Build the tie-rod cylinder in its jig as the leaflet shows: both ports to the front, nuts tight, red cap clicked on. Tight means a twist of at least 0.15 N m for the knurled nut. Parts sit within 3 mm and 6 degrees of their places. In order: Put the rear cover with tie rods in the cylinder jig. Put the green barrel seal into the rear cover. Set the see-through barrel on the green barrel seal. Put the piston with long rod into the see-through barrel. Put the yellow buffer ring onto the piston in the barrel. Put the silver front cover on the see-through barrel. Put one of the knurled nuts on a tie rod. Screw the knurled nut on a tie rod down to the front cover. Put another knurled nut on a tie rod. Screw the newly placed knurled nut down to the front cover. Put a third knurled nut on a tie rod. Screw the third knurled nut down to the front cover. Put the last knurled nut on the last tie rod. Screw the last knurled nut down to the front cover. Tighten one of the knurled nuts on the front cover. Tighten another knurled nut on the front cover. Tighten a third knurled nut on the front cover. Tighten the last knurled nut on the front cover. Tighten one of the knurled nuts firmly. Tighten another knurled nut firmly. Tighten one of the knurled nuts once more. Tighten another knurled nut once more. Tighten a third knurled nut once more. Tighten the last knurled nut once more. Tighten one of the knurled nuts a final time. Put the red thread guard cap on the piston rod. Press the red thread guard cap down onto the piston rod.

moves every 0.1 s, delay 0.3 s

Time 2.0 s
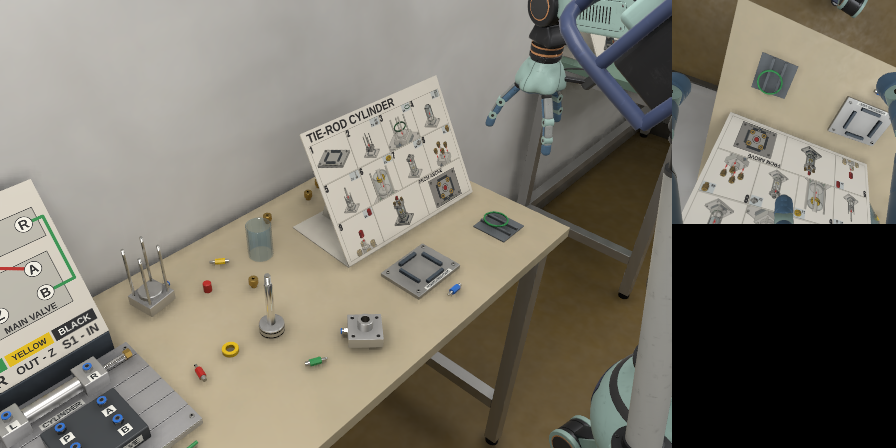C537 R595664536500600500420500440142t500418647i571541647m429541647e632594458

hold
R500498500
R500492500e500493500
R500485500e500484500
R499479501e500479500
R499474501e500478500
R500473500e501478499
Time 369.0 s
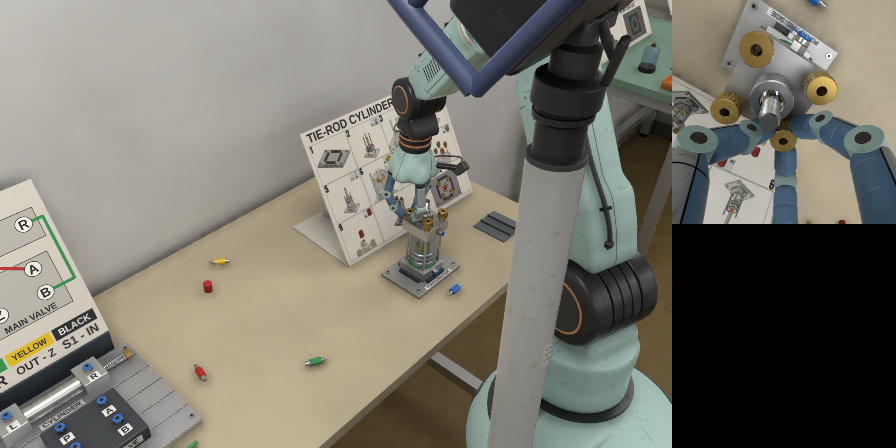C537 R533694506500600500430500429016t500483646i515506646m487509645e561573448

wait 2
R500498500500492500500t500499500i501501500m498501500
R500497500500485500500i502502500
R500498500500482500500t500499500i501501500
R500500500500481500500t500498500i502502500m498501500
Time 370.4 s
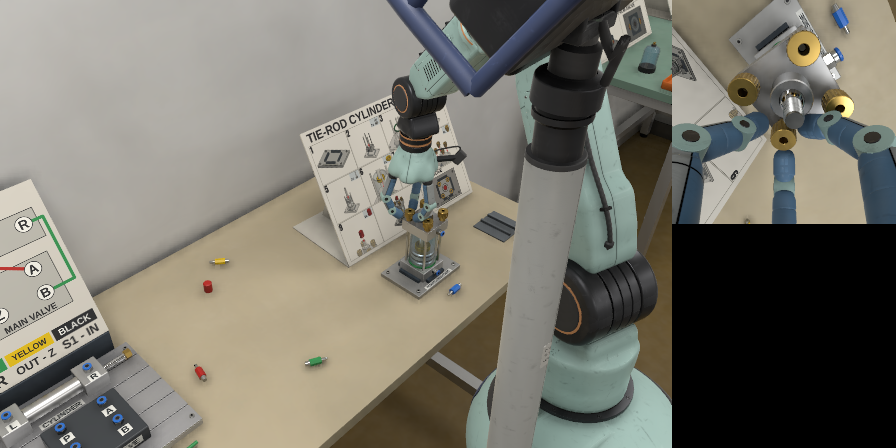C537 R533693506500600500465500407027t500478647i517511646m481511646e561573447

Rt500505497i494496496m507496496
Rt500513491i484490488m516490488
Rt500521486i475485480m525485479
Rt500522486i474485480m526484479
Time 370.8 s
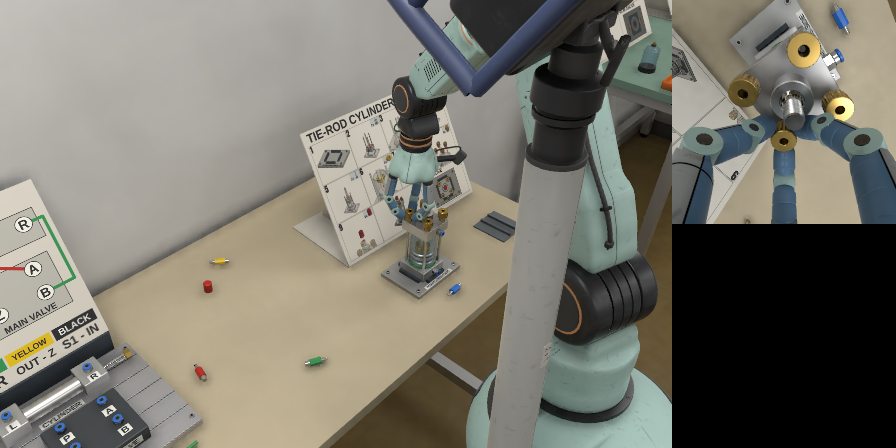C537 R533693506500600500464500407015t500485648i513508648m486509648e561573447

Rt500522486i474486480
Ri473486480
R500499500
R500500500
R500501500500505500500
R500501500500511500500
R499501500500514500500
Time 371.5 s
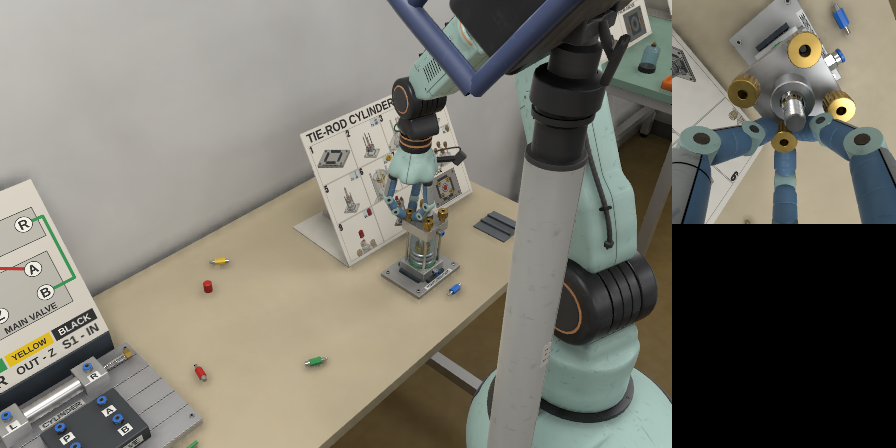C537 R533694506500600500465500407012t500486645i513507645m488508645e561573448

R499501499501514500500t500521487m524481480
R499500499501514500500
R499500500500514500500i472489480m522480480
R500500500500513501500
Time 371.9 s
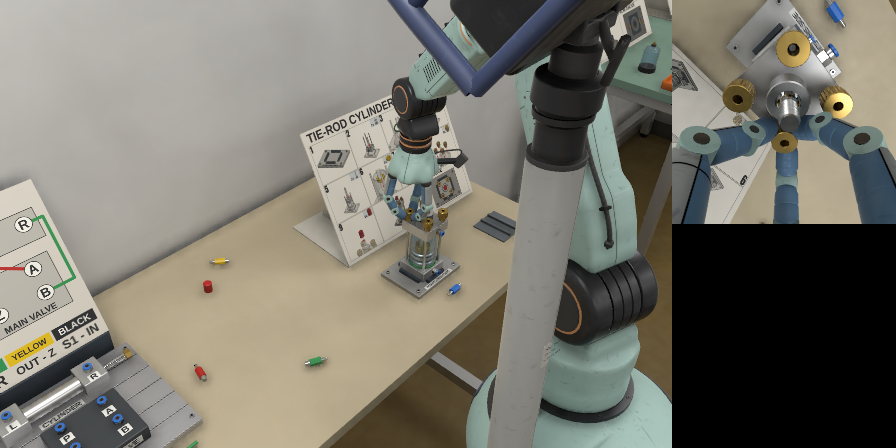C537 R533694506500600500448500414012t500486645i513505645m489510645e561573448

R500500500500513501500i471491480m521479481
R499500500500509500500
Rt500519489i473494483m518479483
Rt500520488i472493482m519478482
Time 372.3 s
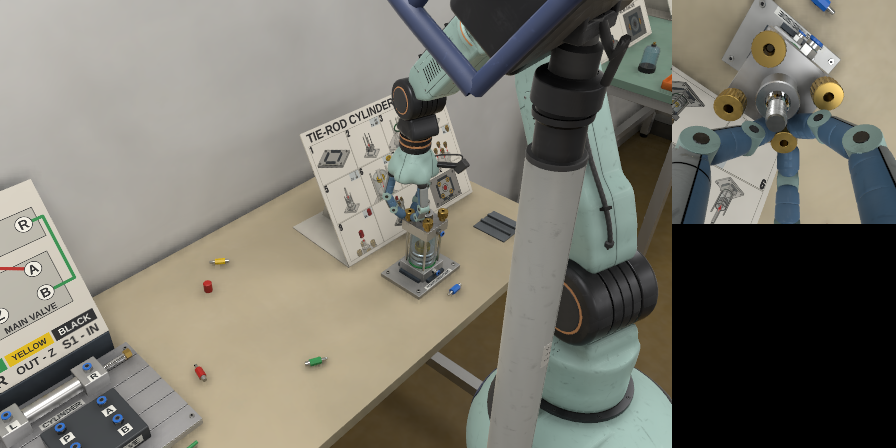C537 R533694506500600500434500425012t500486645i514504645m490510645e561573447

Rt500522487i470493480m520477480
hold
hold
Rt500512494i486493492m512489492
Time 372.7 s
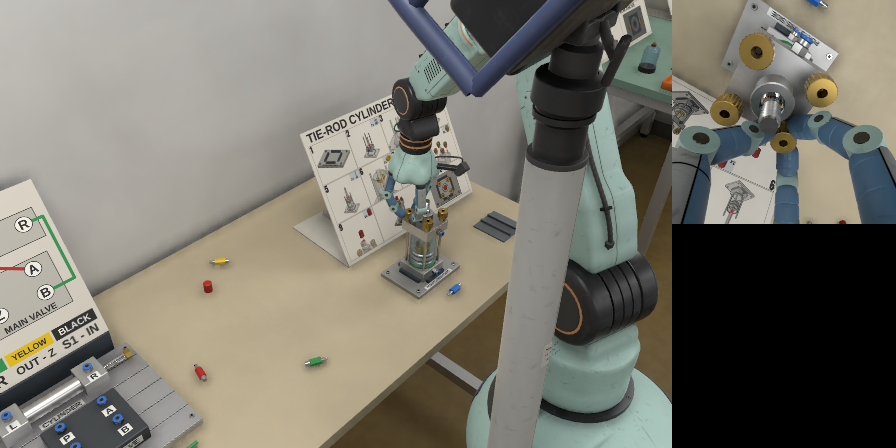C537 R533694505500600500430500429013t500485645i513506645m488509645e561573447

Rt500499500i501497500m502503500
Rt500498500i503498500m500504500
Rt500497500i503498500m499504500
Rm500504500
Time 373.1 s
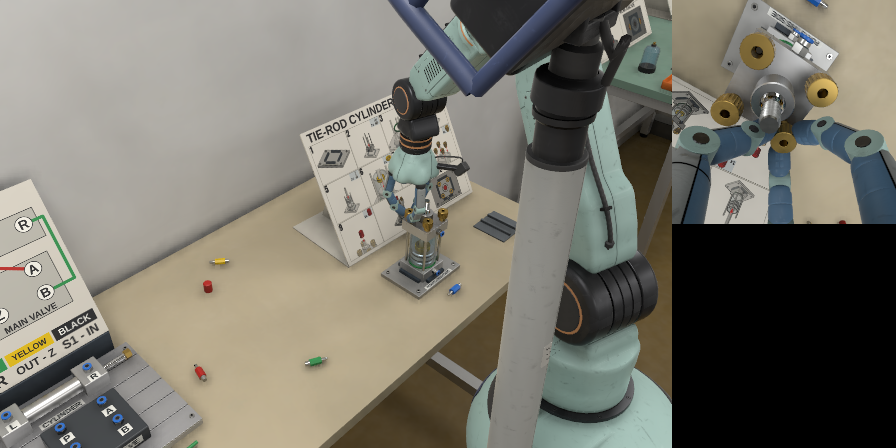C537 R533694506500600500430500429013t500485645i511509645m486504645e561573447

hold
hold
hold
R500499500500493500500t500499500i502500499m498501500
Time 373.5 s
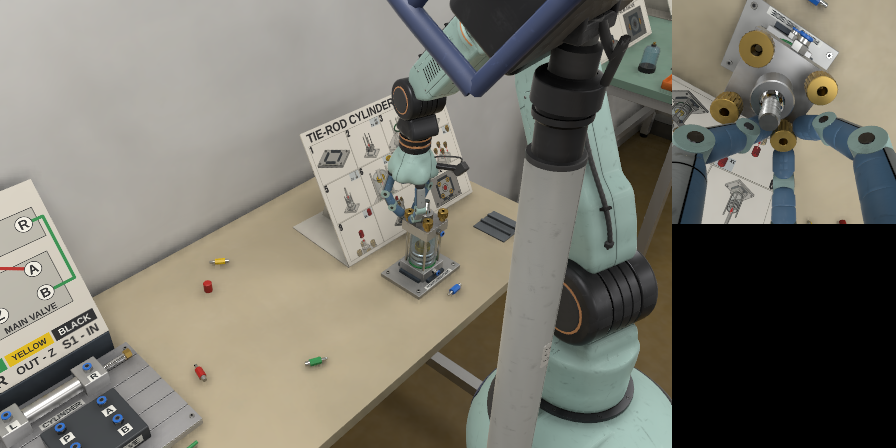C537 R533694506500600500430500429019t500482646i515508645m486509645e561573447

R500497500500485500500i502501499
R500498500500481500500
R500500500500481500500t500499500i501501500
R500501501500482500500t500498500i502502501m498500501
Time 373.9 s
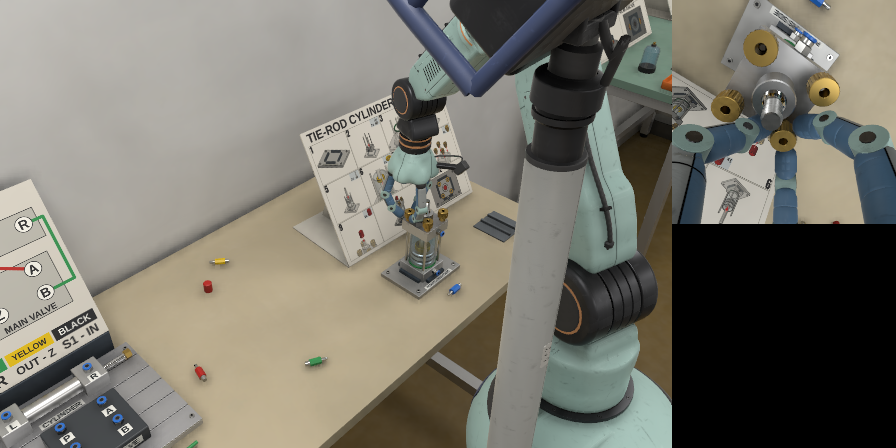C537 R533694506500600500438500422021t500481646i516508645m485511645e561573447

R500500501500483500500t500497501i502502502m497500501
R501500500500489500500i502502502
hold
Ri503501501
